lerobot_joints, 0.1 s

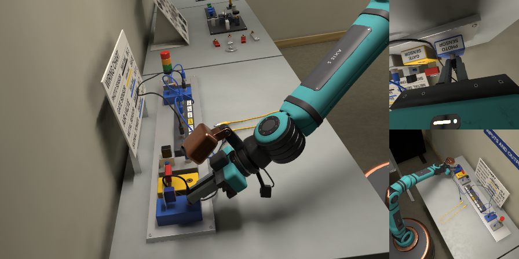R joints -9 6 115 -86 23 101, 837 35 67, 82 -26 -50, 32 95 3, 12. Camera 1005 703 627, -24 -83 -50, -93 35 -14
{"j1.pos": -8.9, "j2.pos": 5.7, "j3.pos": 115.5, "j4.pos": -85.8, "j5.pos": 22.5, "j6.pos": 101.4, "grip.pos": 11}

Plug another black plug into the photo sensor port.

{"j1.pos": -8.8, "j2.pos": 5.6, "j3.pos": 115.1, "j4.pos": -83.7, "j5.pos": 22.4, "j6.pos": 99.3, "grip.pos": 0}
